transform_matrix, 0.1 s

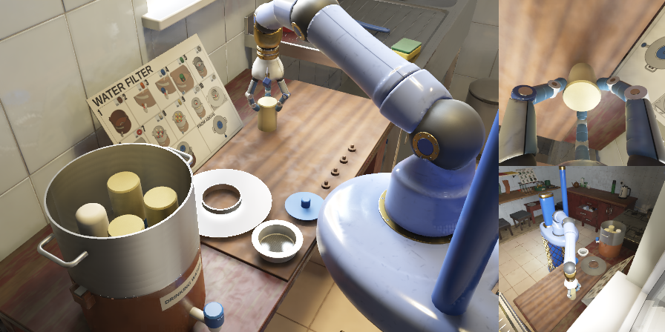R 638 -230 90, -1 0 -100, 98 17 -1, 52, tips 0 -34 146, 29 17 146, -29 17 146. Base. Camera -148 672 805, 54 -57 -62, -73 -68 -1
matrix: -0.175 0.985 -0.006 0.638 0.985 0.175 -0.004 -0.230 -0.002 -0.006 -1.000 0.090; gripper: 0.052; thumb: 0.000 -0.034 0.146; index: 0.029 0.017 0.146; middle: -0.029 0.017 0.146
base: 0.000 0.000 0.000

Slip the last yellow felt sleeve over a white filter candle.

matrix: -0.175 0.985 -0.006 0.638 0.985 0.175 -0.004 -0.230 -0.003 -0.006 -1.000 0.094; gripper: 0.037; thumb: 0.000 -0.026 0.144; index: 0.018 0.010 0.143; middle: -0.018 0.011 0.143
